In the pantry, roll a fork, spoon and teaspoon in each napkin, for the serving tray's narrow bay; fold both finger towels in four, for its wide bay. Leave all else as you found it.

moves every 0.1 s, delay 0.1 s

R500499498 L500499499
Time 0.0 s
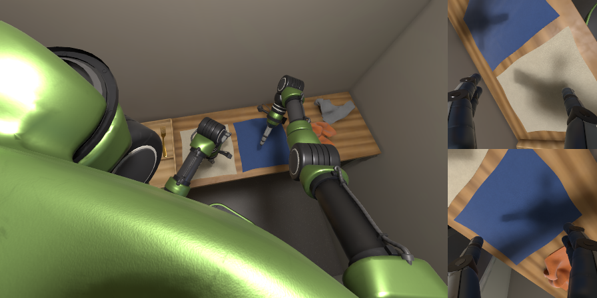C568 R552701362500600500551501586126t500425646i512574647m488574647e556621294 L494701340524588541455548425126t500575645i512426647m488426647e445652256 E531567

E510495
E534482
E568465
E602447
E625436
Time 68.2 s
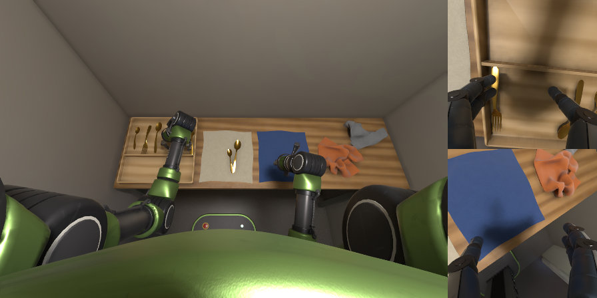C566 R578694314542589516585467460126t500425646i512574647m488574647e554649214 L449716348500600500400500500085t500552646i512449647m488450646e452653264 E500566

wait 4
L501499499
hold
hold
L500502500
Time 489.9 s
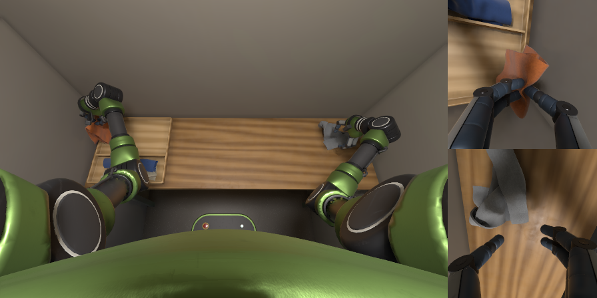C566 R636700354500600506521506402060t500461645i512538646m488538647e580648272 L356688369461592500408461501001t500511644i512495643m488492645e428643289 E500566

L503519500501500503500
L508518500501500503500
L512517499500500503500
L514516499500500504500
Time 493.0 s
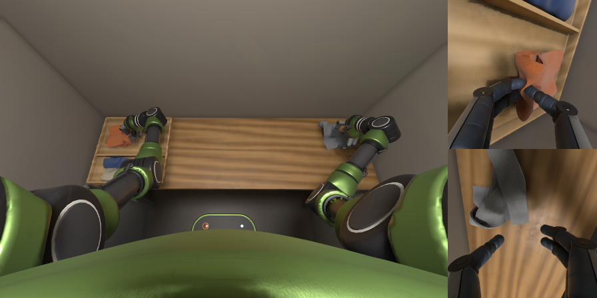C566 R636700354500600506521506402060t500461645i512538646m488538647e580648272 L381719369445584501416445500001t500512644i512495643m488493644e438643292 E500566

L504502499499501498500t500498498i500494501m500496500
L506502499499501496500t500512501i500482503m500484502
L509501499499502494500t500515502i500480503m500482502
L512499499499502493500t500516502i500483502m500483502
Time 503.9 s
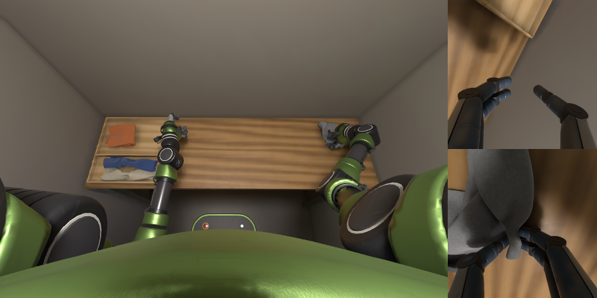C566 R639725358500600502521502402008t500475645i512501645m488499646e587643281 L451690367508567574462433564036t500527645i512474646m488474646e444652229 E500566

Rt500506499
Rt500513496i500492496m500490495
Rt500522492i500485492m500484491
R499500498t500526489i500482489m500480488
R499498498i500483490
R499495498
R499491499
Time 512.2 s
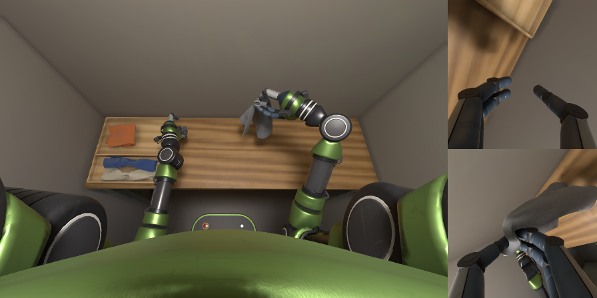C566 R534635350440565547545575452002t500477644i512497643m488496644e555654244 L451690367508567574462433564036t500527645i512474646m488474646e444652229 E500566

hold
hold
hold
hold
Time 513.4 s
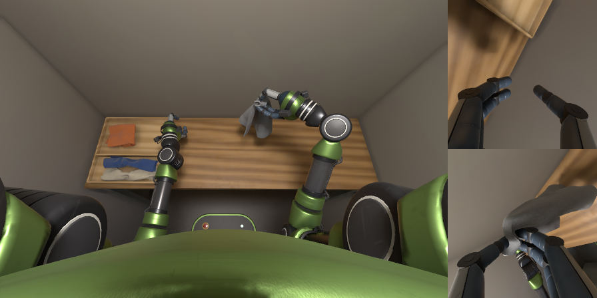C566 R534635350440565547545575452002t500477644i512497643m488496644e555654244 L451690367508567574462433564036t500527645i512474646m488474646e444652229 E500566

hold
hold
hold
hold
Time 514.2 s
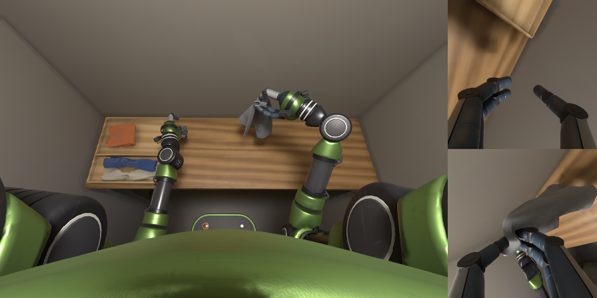C566 R534635350440565547545575452002t500477644i512497643m488496644e555654244 L451690367508567574462433564036t500527645i512474646m488474646e444652229 E500566

hold
hold
hold
hold
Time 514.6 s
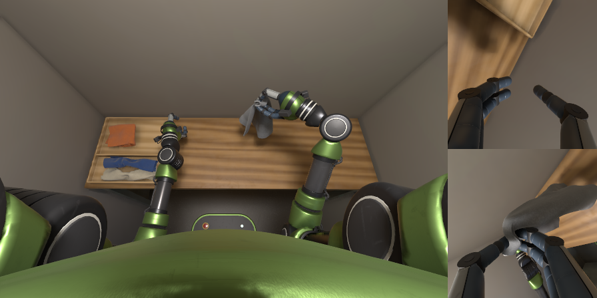C566 R534635350440565547545575452002t500477644i512497643m488496644e555654244 L451690367508567574462433564036t500527645i512474646m488474646e444652229 E500566

hold
hold
hold
hold
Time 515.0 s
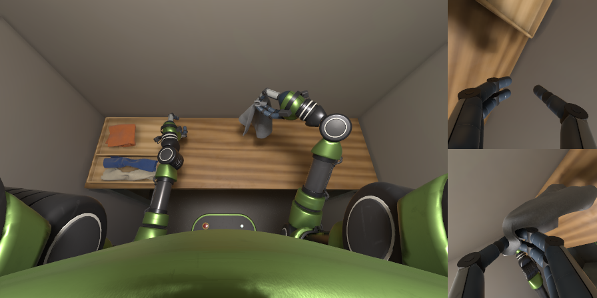C566 R534635350440565547545575452002t500477644i512497643m488496644e555654244 L451690367508567574462433564036t500527645i512474646m488474646e444652229 E500566

hold
hold
hold
hold
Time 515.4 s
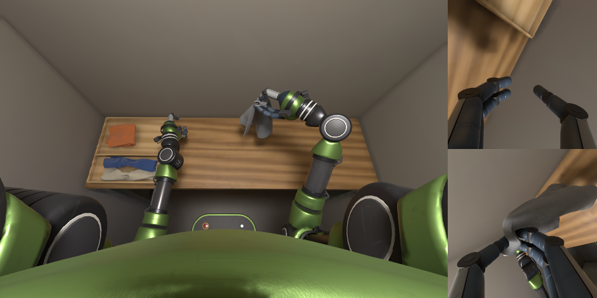C566 R534635350440565547545575452002t500477644i512497643m488496644e555654244 L451690367508567574462433564036t500527645i512474646m488474646e444652229 E500566

hold
hold
hold
hold
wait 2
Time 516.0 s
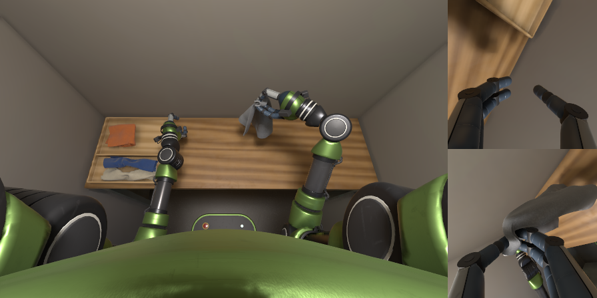C566 R534635350440565547545575452002t500477644i512497643m488496644e555654244 L451690367508567574462433564036t500527645i512474646m488474646e444652229 E500566

L502498500501501501500
L507493501502505503500
L517485503505510507500
L528475504507517512500
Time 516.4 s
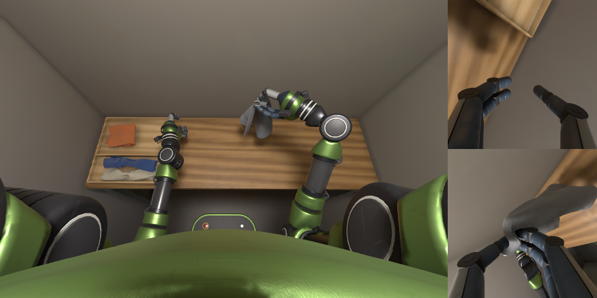C566 R534635350440565547545575452002t500477644i512497643m488496644e555654244 L451689367508567574464433564036t500527645i512474646m488474646e444652229 E500566

L541467504510524518500
L552460502512530523500
L562455497515535528500
L570453490517540532500
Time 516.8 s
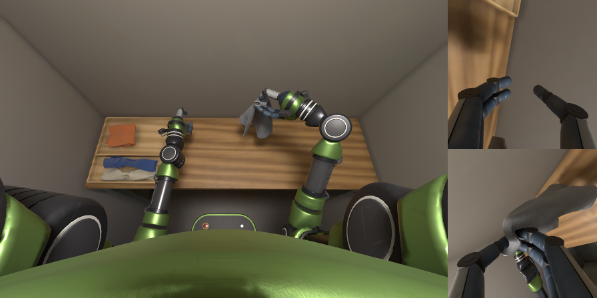C566 R534635350440565547545575452002t500477644i512497643m488496644e555654244 L462680369514562577490423563036t500527645i512474646m488474646e443652229 E500566

L575454482519543536500
L577458473520545540500
L575464465521545542500
L569471458521545543500
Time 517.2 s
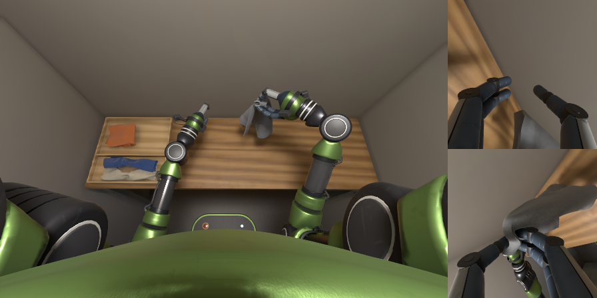C566 R534635350440565547545575452002t500477644i512497643m488496644e555654244 L485666365527555579543420541036t500527645i512474646m488474646e441652229 E500566

L561479453520544542500
L550486451519542541500
L539492452518539539500
L528497455516535537500
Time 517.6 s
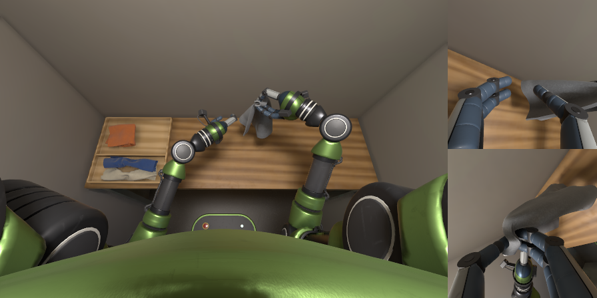C566 R533635350440565547545575452002t500477644i512497643m488496644e555654244 L506659352538553576584446494036t500527645i512474646m488474646e439653230 E500566

L519500459514530533500
L512502465511525528500
L507502472508520523500
L503502479506515517500
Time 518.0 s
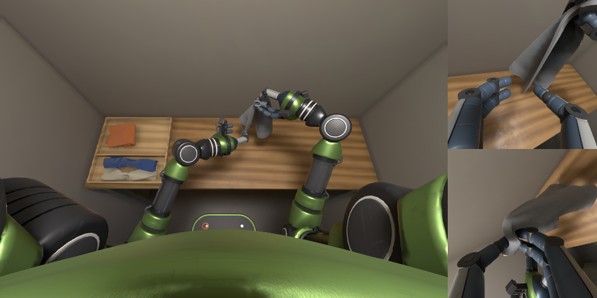C566 R533635350440565547545575452002t500477644i512497643m488496644e555654244 L513658339543556571589484458036t500527645i512474646m488474646e438653231 E500566

L501501487504509511500
hold
L500500496500502502500
hold
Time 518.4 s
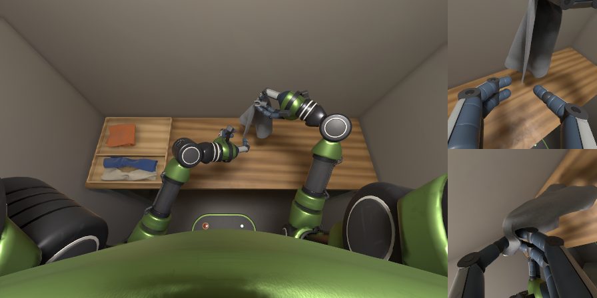C566 R533635350440565547545575452002t500477644i512497643m488496644e555654244 L514659334544558568584500446036t500527645i512474646m488474646e437653231 E500566

hold
hold
L501502501502500499500
L502505503504500498500
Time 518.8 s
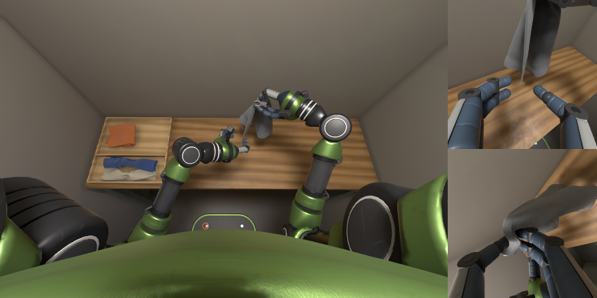C566 R533635350440565547545575452002t500477644i512497643m488496644e555654244 L514659333544559568584500446036t500527645i512474646m488474646e438653232 E500566

L504509506507500496500
L505512508509501494500
L507515509511501493500
L507516510512501492500
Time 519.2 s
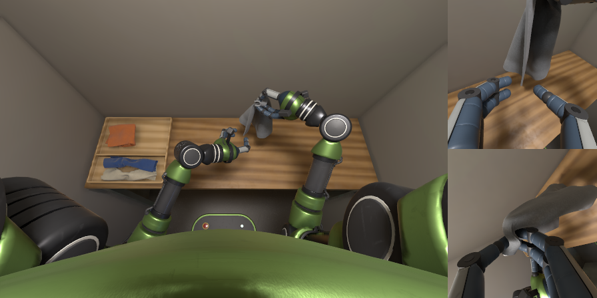C566 R533635350440565547545575452002t500477644i512497643m488496644e555654244 L516662336547552571584500445036t500527645i512474646m488474646e437652231 E500566

L509516511512500492500
L510515513512500492500
L511513516510500493500
L512512518509500494500
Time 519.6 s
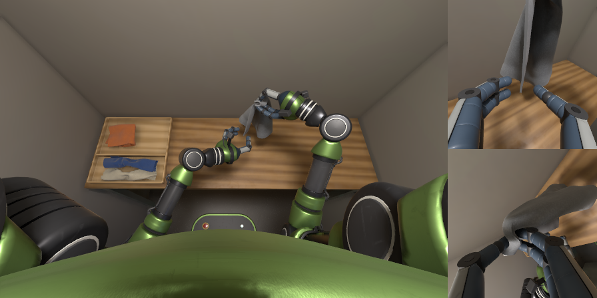C566 R534635350440565547545575452002t500477644i512497643m488496644e555654244 L519666340551538577583500445036t500527645i512474646m488474646e437652230 E500566

L514510519508500495500
L514509518508500495500
L513507516507500496500
L510506512505500497500
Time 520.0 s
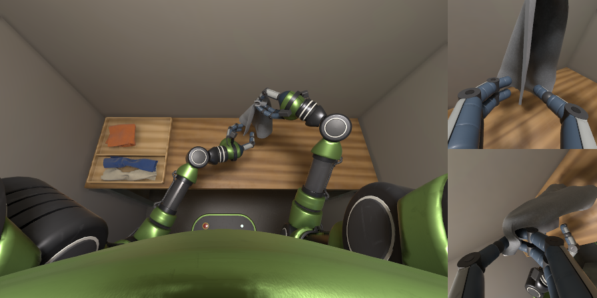C566 R534635350440565547545575452002t500477644i512497643m488496644e555654244 L523670346553528580583500445036t500527645i512474646m488474646e439653234 E500566

L506503507
hold
hold
hold
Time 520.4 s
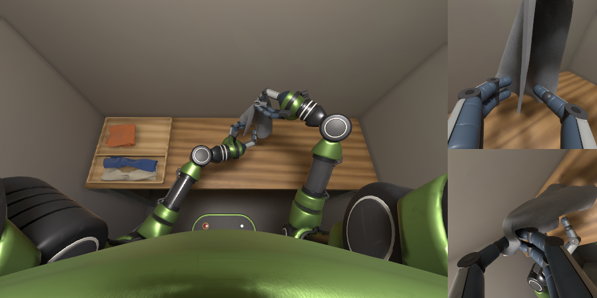C566 R533635350440565547545575452002t500477644i512497643m488496644e555654244 L525671349553525581583501445036t500527645i512474646m488474646e440654237 E500566

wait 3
L501499499
hold
hold
L500500499
hold
hold
Lt500496500i500504500m500504500
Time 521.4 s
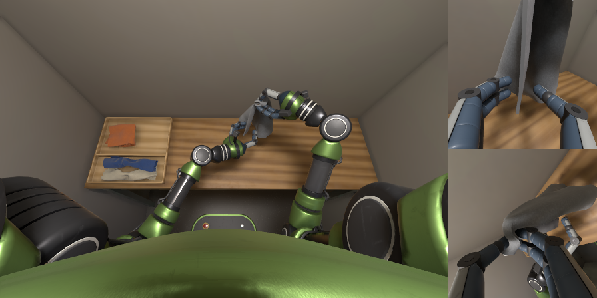C566 R533635350440565547545575452002t500477644i512497643m488496644e555654244 L526671349553525581583501445036t500527645i512474646m488474646e440654237 E500566

Lt500495500
Li500505500m500504500
Lt500495500i500504500m500504500
Lt500495500i500504500m500504500
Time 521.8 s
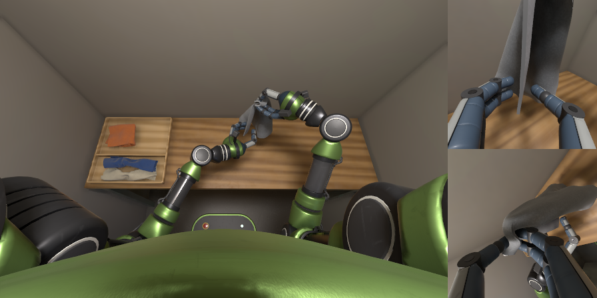C566 R533635350440565547545575452002t500477644i512497643m488496644e555654244 L526671349553525581583501445027t500522645i512479646m488478646e440654237 E500566

Li500504500m500504500
Lt500495500i500504500m500504500
Lt500495500i500504500m500504500
Li500504500m500504500
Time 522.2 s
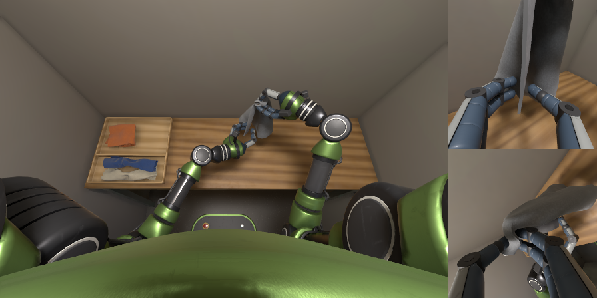C566 R533635350440565547545575452002t500477644i512497643m488496644e555654244 L526671349553525581583501445017t500517645i512483646m488482646e440654237 E500566

Lt500495500i500504500m500504500
Lt500495500i500505500m500504500
Li500505500m500504500
Lt500495500i500505500m500505500
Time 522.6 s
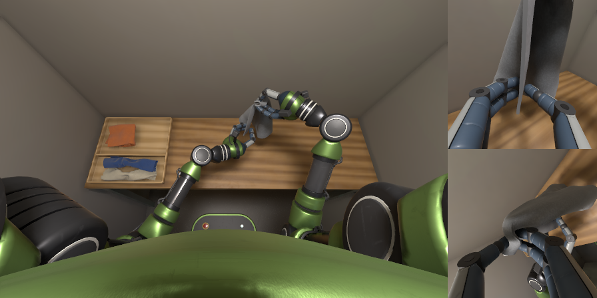C566 R533635350440565547545575452002t500477644i512497643m488496644e555654244 L526671349553525581583501445007t500511645i512488646m488487646e440654237 E500566

Lt500495500i500505500m500505500
Lt500495500i500505500m500505500
Lt500494500i500506500m500506500
Lt500498499i500507499m500507499
Li500508499m500508499
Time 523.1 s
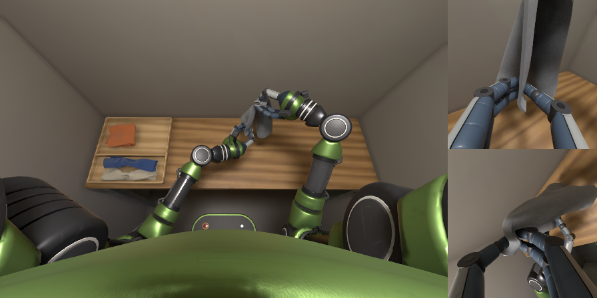C566 R533635350440565547545575452002t500477644i512497643m488496644e555654244 L526671349553525581583501445002t500509647i512491648m488490648e440654237 E500566

Li500509498m500509498
Lm500509498
Lt500484493i500511495m500511495
Lt500474486i500518490m500518490
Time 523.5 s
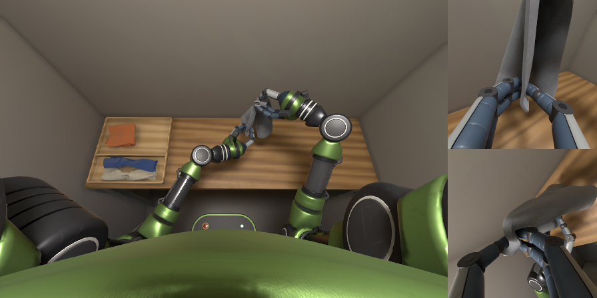C566 R533635350440565547545575452002t500477644i512497643m488496644e555654244 L526671349553525581583501445000t500512647i512495648m488494648e440654237 E500566

Lt500466479i500525485m500524485
Lt500467480m500524486
Li500524486
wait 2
R500501499 L498496499498499500500
R502503500499500501500 L496493498495498501500
R503506501498501502500 L493487498491496502500
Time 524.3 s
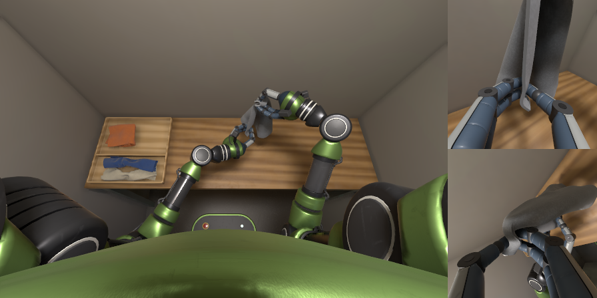C566 R533635350440565547545575452002t500477644i512497643m488496644e555654244 L525671349553525581583500445000t500511647i512495648m488493647e440654237 E500566

R505507502497502503500 L492483498488494503500
R505508503497502504500 L491481497486493503500
R505509503496502504500 L490481497485492503500
R506509504496502504500 L489480497484492503500
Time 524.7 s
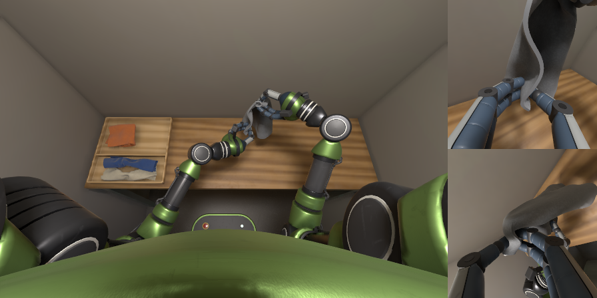C566 R535637351439565546542575449002t500477644i512497643m488496644e555654244 L523667349548535580586497449000t500511647i512495648m488493647e440654237 E500566

R506509504496502504500 L489480498484492504500
R506509504497502504500 L489480498484492504500
R506509504497502504500 L489481498484492504500
R506509503497503504500 L489481498485492504500
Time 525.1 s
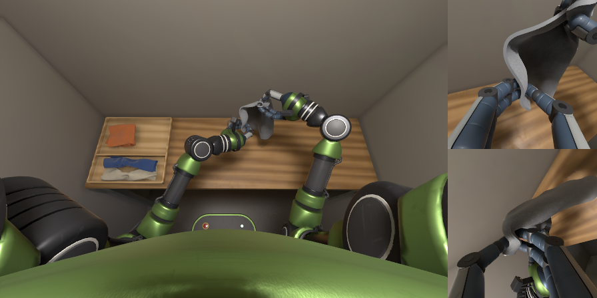C566 R537640353437564544538574445002t500477644i512497643m488496644e555654245 L520661348540551576590492458000t500510647i512495648m488493647e441654239 E500566

R506508503496503504500 L489480498485492504500
R505508503496503504500 L489480498484492504500
R505508504496502504500 L489480498484491504500
R505509504496502504500 L488480498484491504500
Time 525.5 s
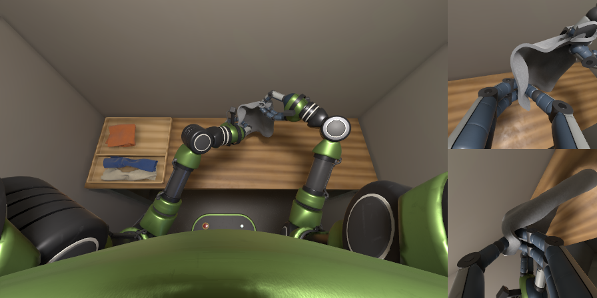C566 R538643354436563543533574441002t500477644i512497643m488496644e555654245 L516656347532564570594489467000t500510646i512495648m488493647e444654244 E500566

R505509504496502504500 L489481499485492503500
R505508503497502503500 L490483499487493503500
R504506502498502502500 L493486499489495502500
L495491498493496502500
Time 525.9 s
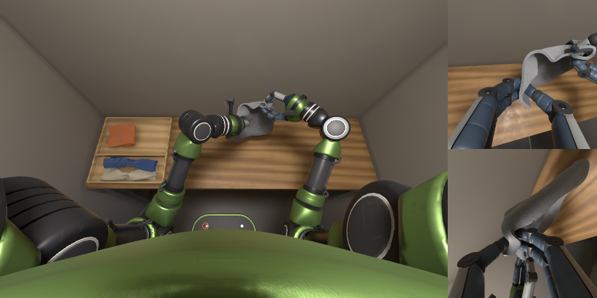C566 R540646356434562542528572437002t500477644i512496643m488496644e555654245 L513650347523576560597488477000t500510646i512495648m488493647e448654252 E500566

R500501499499501501500
hold
R499500498
hold
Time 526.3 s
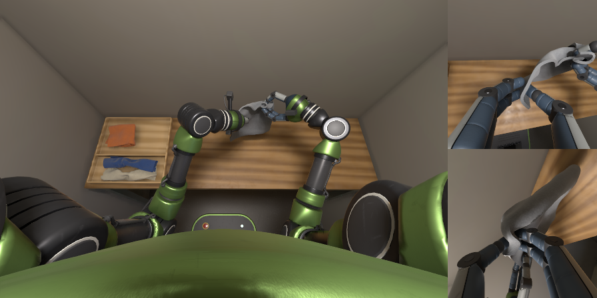C566 R541647356433562542527572436002t500477644i512496643m488496644e555654245 L512648347520580556598488482000t500510646i512495648m488494647e450654255 E500566

hold
R501500499
R505500499499500501500t500521492i500491495m500489493 L498498500499499500500
R512501499497501503500t500509497i500509501m500507500 L497496502498498499500
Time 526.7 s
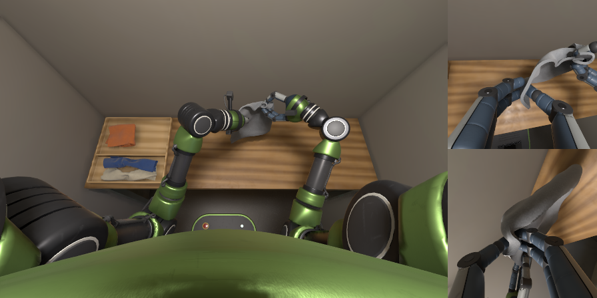C566 R541647356433562542527572436002t500477644i512496643m488496644e555654245 L512648347520580556598489482000t500510646i512495648m488494647e450654255 E500566

R520503497495503506500t500497501i500522503m500524502 L494494504496496499500
R527506495493504508500t500493502i500526503m500529502 L492494506494494498500
R531509494491505509500t500490502i500530502m500528501 L491493506493492498500
R532512493490506510500i500517501m500517500 L490493507493492498500
